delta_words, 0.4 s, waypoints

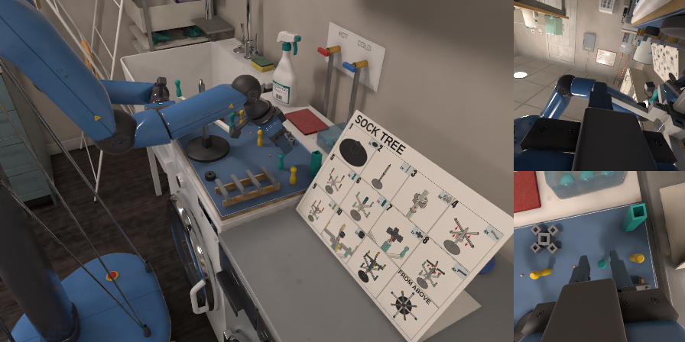R 74 625 916, 45 87 22, 43 0 -90, 36. L -266 601 963, 28 0 -96, 96 0 28, 0. Base. Camera 1570, 0 62 79, 100 0 0

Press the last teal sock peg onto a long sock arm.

R right 1 down 6 L right 0 B500500500
